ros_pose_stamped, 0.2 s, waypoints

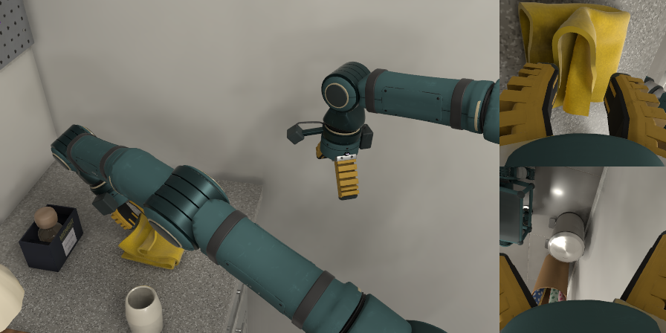R 475 303 168, 0 0 -100, 92 40 0, 87. L 393 678 67, 6 -52 -85, -1 -86 52, 41. Camera -295 315 782, 77 16 -62, 20 -98 0
right_pose: {position: {x: 0.4748, y: 0.3034, z: 0.1676}, orientation: {x: 0.546, y: 0.837, z: 0.002, w: 0.001}}
right_gripper: {position: 0.0872}
left_pose: {position: {x: 0.3932, y: 0.6782, z: 0.0671}, orientation: {x: 0.963, y: 0.004, z: 0.030, w: 0.269}}
left_gripper: {position: 0.0414}

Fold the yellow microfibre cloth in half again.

right_pose: {position: {x: 0.4750, y: 0.3030, z: 0.1676}, orientation: {x: 0.551, y: 0.835, z: 0.008, w: -0.002}}
left_pose: {position: {x: 0.4007, y: 0.6842, z: 0.0963}, orientation: {x: 0.996, y: 0.000, z: 0.010, w: 0.083}}
left_gripper: {position: 0.0399}
